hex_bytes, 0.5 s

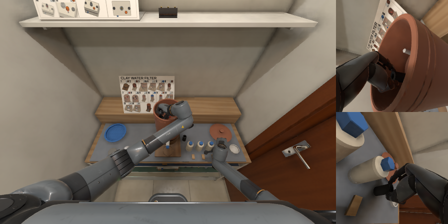R 395 802 335, 46 89 -2, 25 -11 96, 12, tips 15 26 124, 25 65 125, 6 44 69, -13 41 61. L -46 569 438, -44 89 -9, 41 11 -91, 12, tips 16 -25 124, 25 -64 125, 6 -45 63, -14 -43 56. Base. Head 0 50. Camera 876, 0 77 64, 100 0 0

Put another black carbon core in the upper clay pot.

800800800800800800FFF8008008008008008008008017D780080D7EE85D8168B3800800800FFF800800800800800800800800800800800800800800800800800
